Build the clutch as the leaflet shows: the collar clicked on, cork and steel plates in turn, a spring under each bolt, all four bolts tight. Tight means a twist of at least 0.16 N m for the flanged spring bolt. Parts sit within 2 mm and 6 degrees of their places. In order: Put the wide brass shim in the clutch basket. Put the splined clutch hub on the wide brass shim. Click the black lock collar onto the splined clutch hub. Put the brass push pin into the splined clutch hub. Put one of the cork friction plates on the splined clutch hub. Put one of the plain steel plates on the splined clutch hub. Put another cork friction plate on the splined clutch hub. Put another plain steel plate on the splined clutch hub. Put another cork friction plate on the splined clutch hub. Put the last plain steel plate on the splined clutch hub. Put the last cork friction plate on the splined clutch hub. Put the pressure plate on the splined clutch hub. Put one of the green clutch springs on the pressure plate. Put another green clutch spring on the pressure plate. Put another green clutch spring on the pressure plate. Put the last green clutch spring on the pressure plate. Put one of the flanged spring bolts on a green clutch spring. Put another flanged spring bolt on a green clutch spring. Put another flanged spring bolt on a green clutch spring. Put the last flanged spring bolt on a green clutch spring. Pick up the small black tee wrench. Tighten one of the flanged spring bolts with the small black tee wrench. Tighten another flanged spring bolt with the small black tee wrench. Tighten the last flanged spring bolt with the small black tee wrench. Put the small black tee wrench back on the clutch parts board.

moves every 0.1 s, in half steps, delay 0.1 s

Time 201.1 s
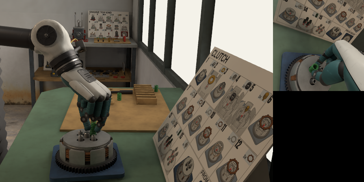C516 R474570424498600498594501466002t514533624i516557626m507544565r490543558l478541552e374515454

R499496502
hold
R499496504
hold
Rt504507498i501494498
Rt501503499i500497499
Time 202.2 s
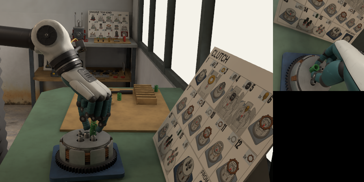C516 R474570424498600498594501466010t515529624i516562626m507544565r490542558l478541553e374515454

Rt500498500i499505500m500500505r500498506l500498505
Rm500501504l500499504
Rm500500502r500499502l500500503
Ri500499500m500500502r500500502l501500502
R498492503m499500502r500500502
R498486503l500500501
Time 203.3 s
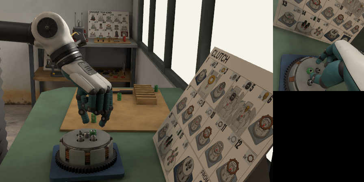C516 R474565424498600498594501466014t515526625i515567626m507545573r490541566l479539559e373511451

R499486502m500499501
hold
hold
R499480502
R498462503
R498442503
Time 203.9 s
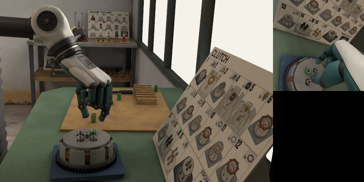C516 R474561424498600498594501466014t515526625i515567626m507543574r490541566l479539559e372509449

R498432503
R497432500
R497446500
R499468502
hold
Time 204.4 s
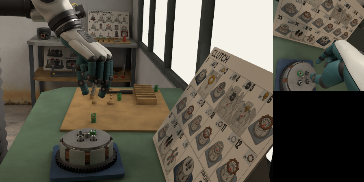C516 R474547424498600498594501466014t515526625i515567626m507543574r490541566l479539559e371499443

R498496503
hold
hold
B500500503
B500500511
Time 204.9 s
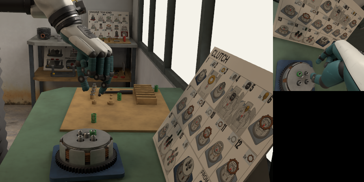C516 R474547424498600498594501466014t515526625i515567626m507543574r490541566l479539559e371499443

B499499523
B499498535
B499498546
B499498555
B499497564
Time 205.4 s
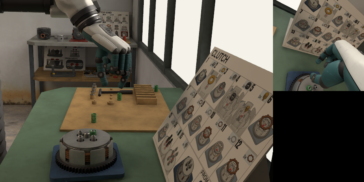C516 R489547442498600498597501477014t515526625i515567626m507543574r490541566l479539559e387499450

B499497571
B498497575
B498497578
B498497580
B499497579
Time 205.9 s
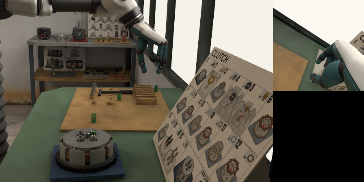C516 R513547489499600497600501504014t515526625i515567626m507543574r490541566l479539559e413499469

B499497575
B499497569
B498497562
B499498553
B499498543
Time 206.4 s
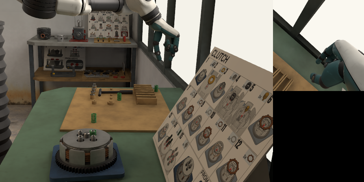C516 R524547538499600497595501530014t515526625i515567626m507543574r490541566l479539559e431499492

B499499532
B500499519
hold
hold
hold
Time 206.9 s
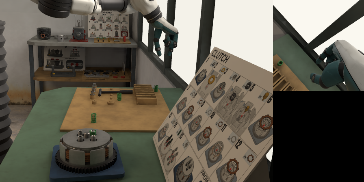C516 R524547554500600497593501538014t515526625i515567626m507543574r490541566l479539559e435499499

hold
hold
hold
R497498500
R497508500e500514503
R497526500e502528501
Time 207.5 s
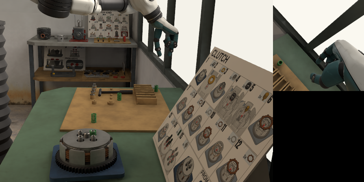C516 R524547554500600497593501537014t515526625i515567626m507543574r490541566l479539559e435500499

R496544499e502544501
R497552500e500548503
R497544500e502542501
R497538500e503536500
R497530500e505528497
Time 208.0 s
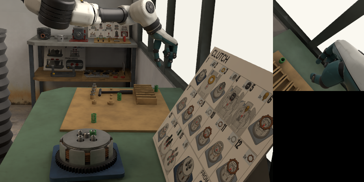C516 R524559554500600497593501537014t515526625i515567626m507543574r490541566l479539559e435510499

R497526500e507522495
R497514500e507508491
R497500500
hold
hold
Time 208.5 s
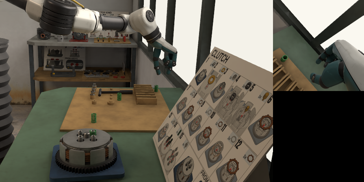C516 R525564554500600497593501537014t515526625i515567626m507543574r490541566l479539559e437511497

hold
hold
R498502499499492502500
R501506498496480502500
R501508508498468503500
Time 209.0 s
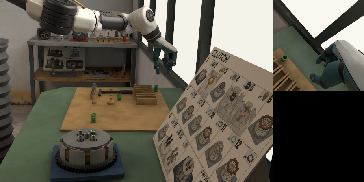C516 R525565554499600497591502541014t515526625i515567626m507543574r490541566l479539559e437513498

R498508519499460502500
R494510533502454501500
R492510539503450500500
R489512543504448501500
R489512540504448501500
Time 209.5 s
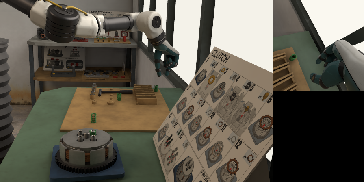C516 R524568561499600497569503572014t515526625i515567626m507543574r490541566l479539559e438520508

R487514536503448500500
R486512530503454500500
R487516523503462500500
R489520517501472498500
R490526510501484498500
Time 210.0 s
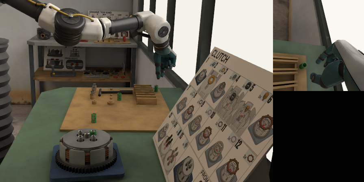C516 R522573569499600500536501593014t515526625i515567626m507543574r490541566l479539559e440522522

R492528504
R496518499
hold
hold
hold
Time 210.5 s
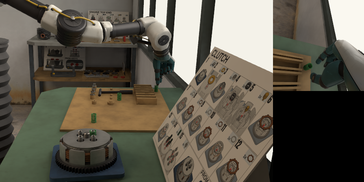C516 R522578570500600500531500595014t515526625i515567626m507543574r490541566l479539559e440523525

hold
hold
R494494498
hold
hold
R496496499
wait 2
R488502508501498498500
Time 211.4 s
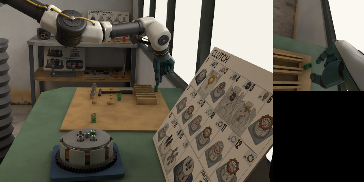C516 R522578570500600500532500595014t515526625i515567626m507543574r490541566l479539559e440524524

R483508515
R484514513
R489516507
R493516502
R496514499
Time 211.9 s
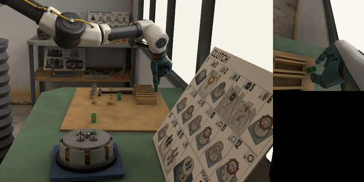C516 R520582573500600500531500595014t515526625i515567626m507543574r490541566l479539559e438526525

R497508498
R496500499
hold
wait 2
Rt500505500i500493500
hold
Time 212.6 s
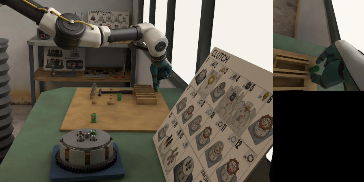C516 R520584573500600500531500595014t515526625i515567626m507543574r490541566l479539559e438526525

Rt500505500i501492500
Rt500505500i501492500
Rt500505500i501493500
Rt500503499i501495498r500500499
Rt500505498i501493497m500500498r500500497l500500498
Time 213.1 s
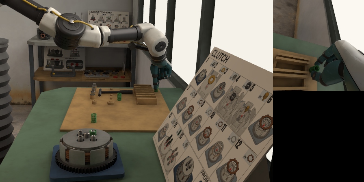C516 R520584573500600500531500595005t515531625i516559627m507543574r490541566l479539559e438526525

Rt501506498i501494497m500500497
Ri501495498m500500497r500500497l501500497
Rt501505498m500500497r500500497
Rm500500497l500500498
hold
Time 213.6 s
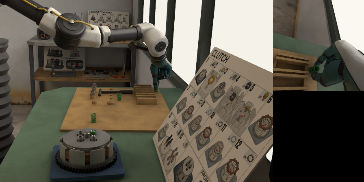C516 R520584573500600500531500595005t515531624i516558626m507544570r490541562l479539556e438526525

Rm500500498r499501498l500501498
R496494499
R496486499
R496478499
R496470499
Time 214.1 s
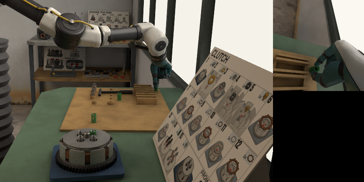C516 R520582573500600500531500595005t515531624i516558626m507544568r490541560l479540554e438526525

R496464499
R496452499
R494442498
R494428498t502506499
R497418498
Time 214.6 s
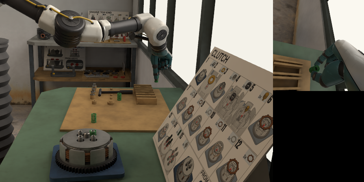C516 R519570573501600500531500595005t515531624i516558626m507544568r490541560l479540554e439523519

R497426498
R497442500
R497468500
R496486499
hold
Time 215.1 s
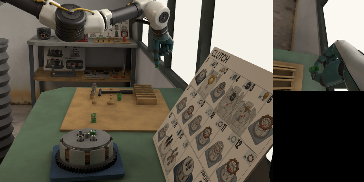C516 R520559573500600500531500595005t516531624i516558626m507544568r490541560l479540554e441518517

R496496499
hold
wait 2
B496498494
B488496482
B478493469
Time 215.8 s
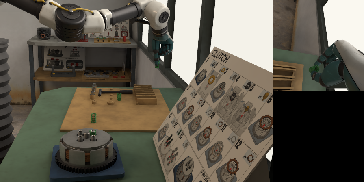C516 R520559570500600500532500595004t516531624i516558626m507544568r490541560l479540554e440518512

B469490457
B462488446
B457486438
B454485433
B451485429
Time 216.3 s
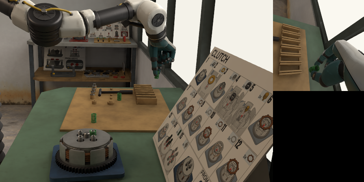C516 R514559513500600500549500587004t516531624i516558626m507544568r490541560l479540554e424518469

B450486428
B452486430
B455486435
B460488443
B467490452
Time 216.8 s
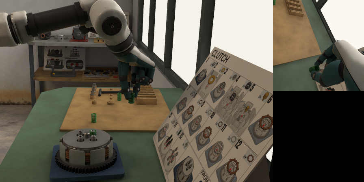C516 R490558442501600500569499572004t516531624i516558626m507544568r490541560l479540554e393518424

B475492464
B484494477
B493497489
hold
hold
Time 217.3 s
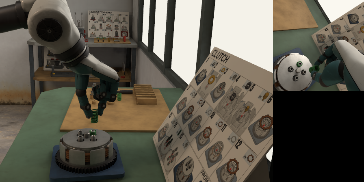C516 R476558417501600500576499565004t516531624i516558626m507544568r490541560l479540554e381519411

hold
hold
hold
R482498506500492500500
R470500512500482500500
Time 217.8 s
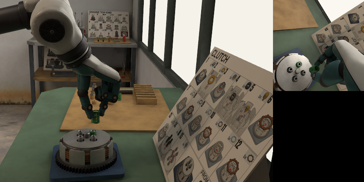C516 R477559417500600500576500565004t516531624i516558626m507544568r490541560l479540554e381518410

R457502519500474500500
R450504521500472500500
R455506521500474500500
R466508514500480500500
R480516509502488501500
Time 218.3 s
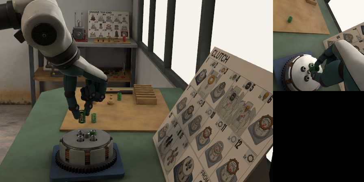C516 R467561422501600500560500580004t516531624i516558626m507544568r490541560l479540554e374515403

R491520505
R496514502
hold
hold
hold
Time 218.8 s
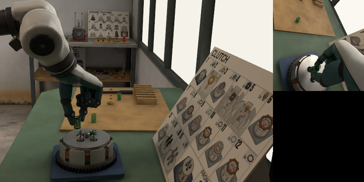C516 R466565422500600500557500582004t516531624i516558626m507544568r490541560l479540554e374516403

R498496503498500499500t501507498i500494498m500500499
R501500506498500496500t501508498m500501498r500501499l500500499
R503502510498500496500i501493498r500501498
R504504508497500498500m500501498l500501498
R501502506
R499504504
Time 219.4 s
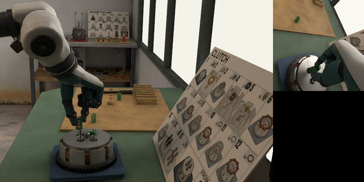C516 R467566424502600499557500582005t516532624i516558626m507545566r490542558l478541553e374518404

R497504500
R497504500
R497502500
R498504503
R496504502
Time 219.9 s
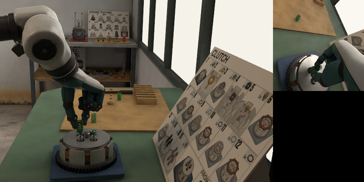C516 R467568424502600498557500582005t516532624i516558626m507545565r490542558l478541552e374519405

R496504502
R497502500
R497504500
R496504502
R496504502
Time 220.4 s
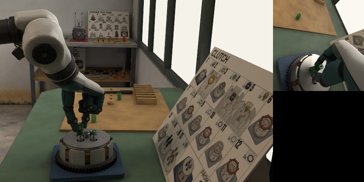C516 R467570424502600499557500582005t516532624i516558626m507545565r490542558l478541552e374520405

R498504503
R497504500
R497504500
hold
hold
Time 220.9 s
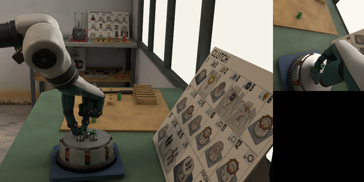C516 R467572424502600499557500582005t516532624i516558626m507545565r490542558l478541552e374521406

hold
Rt500505499i500495498
Rt500501500i500498500
Rt500499500i500501500
Rt500497500i500504500
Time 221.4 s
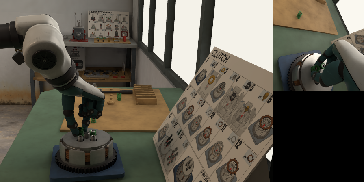C516 R467572424502600499557500582006t516531624i516559626m507545565r490542558l478541552e374521406

Rt500495500i499507500m500500501
R496492502t500493500i499509499m500500502r500500502l500499503
R496482502t500498500i500506500m500499506
R496470505i500502500r500497504l501498505
R499466520m499500504r500498504l501499504
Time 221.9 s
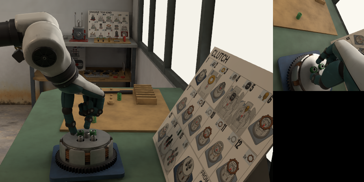C516 R467569424502600498557500582015t516526624i515568626m507544570r490542560l478540555e374520405

R503468541502504501500m499500502r500498504l501499504
R510474571502506504500m500500502l500500502
R514482595503510505500t499500500m500500502r500500502
R519488617505512504500m500500502r500500502l500500501
R522490627503514502500
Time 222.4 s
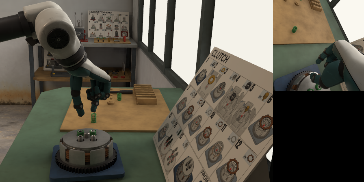C516 R470564443499600501562500578014t515526624i515567626m506544573r490540565l478539559e379527415

R521492631501512498500m500500501
R521496631501512498500
R516502631501510498500
R515504629498510499500
R512508630498510499500
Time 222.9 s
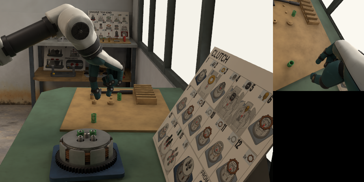C516 R476564476499600502570499572014t515526624i515567626m506544574r490540566l478539560e386539445

R511510631498512499500
R509512630497512500500
R509512630497514500500
R508512631499516502500
R506512630498516499500
